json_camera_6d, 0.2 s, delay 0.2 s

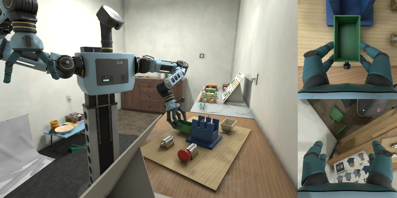R -380 -73 554, 0 97 24, 79 -15 60, 112, tips 19 -66 131, 19 66 131, -19 66 131, -19 -66 131. L 169 134 941, 38 92 -10, -65 18 -74, 53, tips 19 33 130, 19 -36 131, -19 -35 131, -19 34 131. Base. Camera 416, 0 -97 -24
{"right": {"position": [-0.380, -0.073, 0.554], "rotation": [-0.613, -0.188, 0.767, 0.790, -0.147, 0.596], "gripper": 0.112, "thumb": [0.019, -0.066, 0.131], "index": [0.019, 0.066, 0.131], "middle": [-0.019, 0.066, 0.131], "ring": [-0.019, -0.066, 0.131]}, "left": {"position": [0.169, 0.134, 0.941], "rotation": [0.661, -0.344, -0.667, -0.649, 0.183, -0.738], "gripper": 0.053, "thumb": [0.019, 0.033, 0.130], "index": [0.019, -0.036, 0.131], "middle": [-0.019, -0.035, 0.131], "ring": [-0.019, 0.034, 0.131]}, "base": [0.000, 0.000, 0.000]}

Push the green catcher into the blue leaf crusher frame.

{"right": {"position": [-0.380, -0.073, 0.554], "rotation": [-0.613, -0.189, 0.767, 0.790, -0.148, 0.595], "gripper": 0.112, "thumb": [0.019, -0.066, 0.131], "index": [0.019, 0.066, 0.131], "middle": [-0.019, 0.066, 0.131], "ring": [-0.019, -0.066, 0.131]}, "left": {"position": [0.159, 0.139, 0.931], "rotation": [0.665, -0.346, -0.662, -0.645, 0.182, -0.742], "gripper": 0.038, "thumb": [0.019, 0.014, 0.126], "index": [0.019, -0.005, 0.123], "middle": [-0.019, -0.005, 0.122], "ring": [-0.019, 0.004, 0.122]}, "base": [0.000, 0.000, 0.000]}
